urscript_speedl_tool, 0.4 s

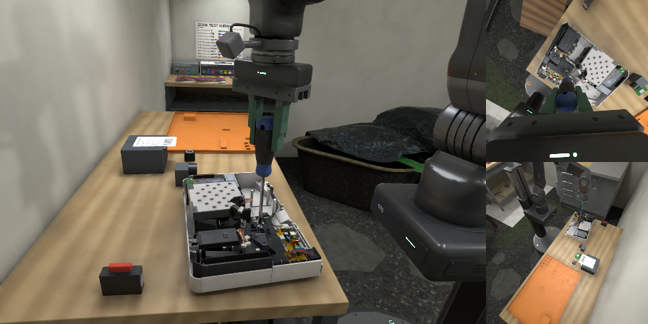R 45 160 447, 1 100 1, -79 0 62, 32. Camera 379, 2 41 91, 100 -5 0

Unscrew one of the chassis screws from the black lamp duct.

speedl(in_tool([0.000, -0.001, 0.002, 0.00, -0.02, 2.06]), a=5)
rq_move(202)
